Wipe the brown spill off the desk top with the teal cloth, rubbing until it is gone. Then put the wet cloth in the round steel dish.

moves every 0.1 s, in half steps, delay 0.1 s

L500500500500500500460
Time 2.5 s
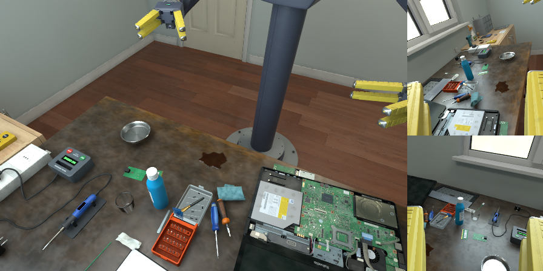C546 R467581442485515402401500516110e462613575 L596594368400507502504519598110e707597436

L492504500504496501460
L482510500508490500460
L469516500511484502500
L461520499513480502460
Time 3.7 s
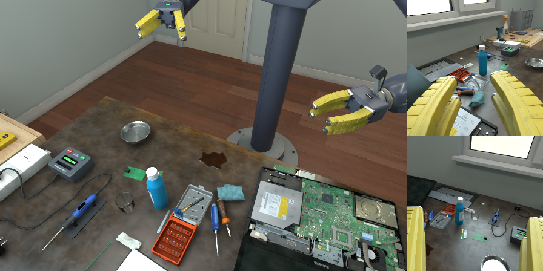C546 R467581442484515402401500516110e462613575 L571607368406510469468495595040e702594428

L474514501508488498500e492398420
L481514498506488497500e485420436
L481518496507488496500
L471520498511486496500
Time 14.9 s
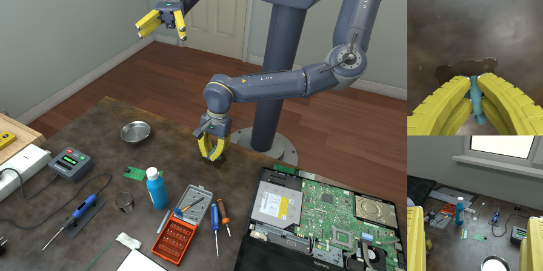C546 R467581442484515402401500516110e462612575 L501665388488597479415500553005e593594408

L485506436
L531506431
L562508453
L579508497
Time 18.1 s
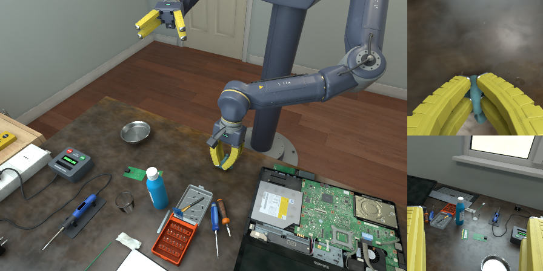C546 R467581442485515402401500515110e461612575 L515665380486597478415500553005e607593402

L453510572
L424508550
L412508521
L411508485
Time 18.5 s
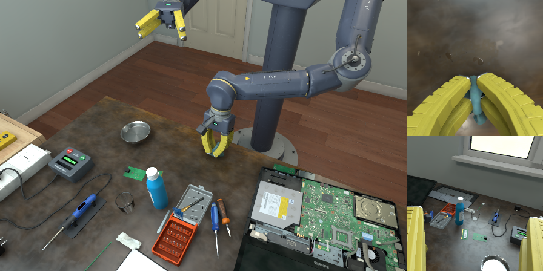C546 R467581442484515402401500516110e462612575 L503665392488597479415501553005e595595407

L422508454
L463506428
L512506414
L554506422
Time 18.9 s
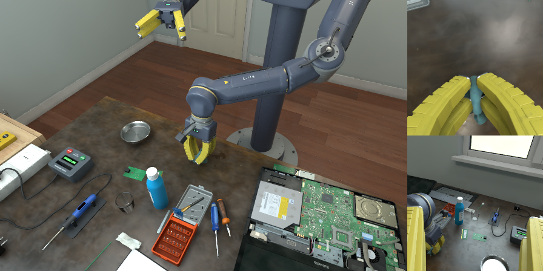C546 R467581442484515402401500516110e462612575 L494665382488597480415500553005e584591411

L577508444
L590508478
L591508509
L573510549
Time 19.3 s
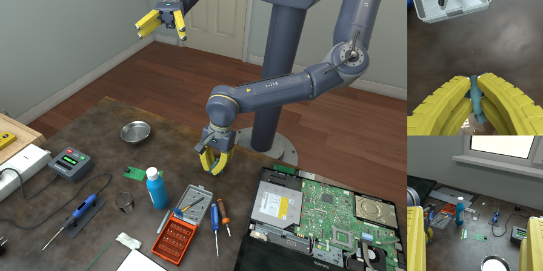C546 R467581442485515402401500515110e461612575 L511665374486597479415500553005e602592403

L546510579
L501510587
L466508578
L463508552
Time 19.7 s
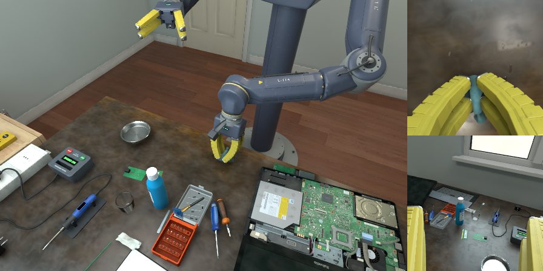C546 R467581442485515402401500515110e461612575 L514665387487597479415500553005e608595403

L484508523
L497508507
hold
L493508505
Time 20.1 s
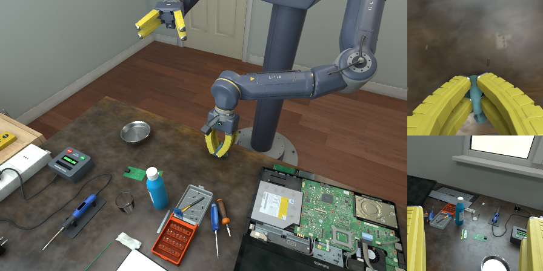C546 R467581442485515402401500516110e462612575 L511665392487597479415500553005e604596405

L462508505
L429508500
L412506478
L421506458
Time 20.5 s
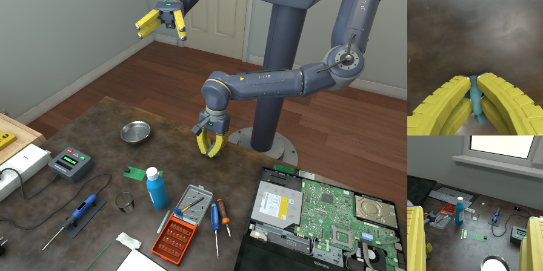C546 R467581442484515402401500516110e462612575 L501665391488597480415500553005e596595407

L455506466
hold
L496508489
L490508480
